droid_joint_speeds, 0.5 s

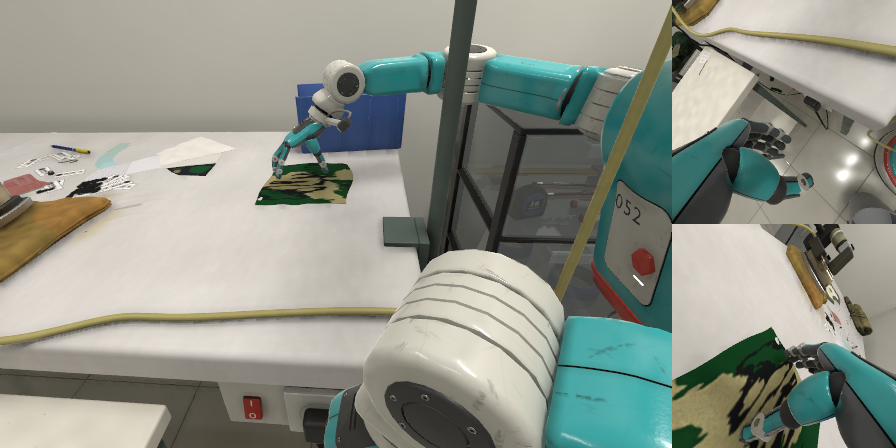R joints 110 43 -101 62 98 -51 5, 514 -204 817, -1 4 -100, 97 25 0, 63, tips 10 -10 80, 14 71 81, 2 72 82, -9 72 79, -18 71 66. L joints 103 68 -90 97 96 -73 23, 377 224 791, -39 -14 -91, -91 18 36, 34, tips 10 -9 82, 14 -52 83, 3 -53 83, -8 -54 80, -19 -54 72. Torso joints 184. Camera 398 358 1058, 9 -85 -52, -100 -9 -3

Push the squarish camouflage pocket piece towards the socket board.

[-0.11, -0.01, -0.01, 0.00, -0.04, 0.12, 0.02, 0.00, 0.000, 0.000, 0.000, 0.000, 0.000, 0.000, 0.000, 0.000, 0.000, 0.000, 0.000, 0.000, 0.000, 0.000, 0.000, 0.17, -0.41, 0.09, -0.02, -0.28, 0.11, 0.45, 0.46, 0.000, 0.000, 0.000, 0.000, 0.000, 0.000, 0.000, 0.000, 0.000, 0.000, 0.000, 0.000, 0.000, 0.000, 0.000, 0.001]
